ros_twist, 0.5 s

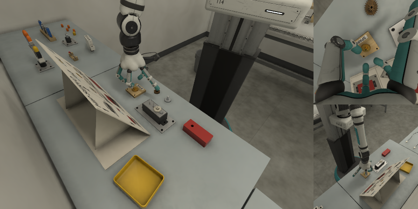R 454 -251 879, 0 0 -100, 98 -19 0, 41, tips 0 -29 132, 113 -37 129, 17 23 133, -17 23 133, -113 -36 129. Base. Camera 862 157 1334, -57 -39 -73, -59 81 3

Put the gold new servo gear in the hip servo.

twist: {linear: {x: 0.000, y: 0.000, z: -0.006}, angular: {x: 0.00, y: 0.00, z: 0.00}}
gripper: {position: 0.042}
thumb: {thumb_x: 0.000, thumb_y: 0.000, thumb_z: 0.000}
index: {index_x: 0.000, index_y: 0.000, index_z: 0.000}
middle: {middle_x: 0.000, middle_y: 0.000, middle_z: 0.000}
ring: {ring_x: 0.000, ring_y: 0.000, ring_z: 0.000}
little: {little_x: 0.000, little_y: 0.000, little_z: 0.000}
cmd_vel: {linear: {x: 0.000, y: 0.000}, angular: {z: 0.000}}
